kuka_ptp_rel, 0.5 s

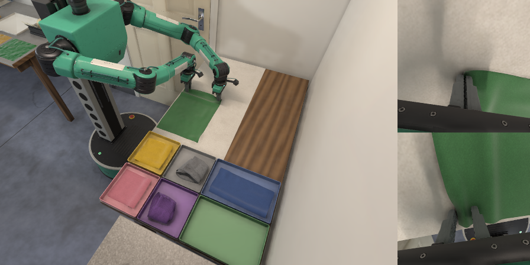R joints 79 -17 -105 69 83 -78 87, 475 230 13, 0 -5 -100, 2 -100 5, 26. L joints 61 32 -68 75 65 -89 39, 683 231 14, 0 0 -100, 1 -100 0, 2. Torso joints 622. Base. Camera 1026 -762 1013, -27 55 -79, 90 43 0

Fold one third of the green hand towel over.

R: PTP_REL {A1 0.06, A2 0.36, A3 0.04, A4 0.43, A5 -0.06, A6 0.01, A7 0.06}
R: GRIP(25.3)
L: GRIP(0.0)
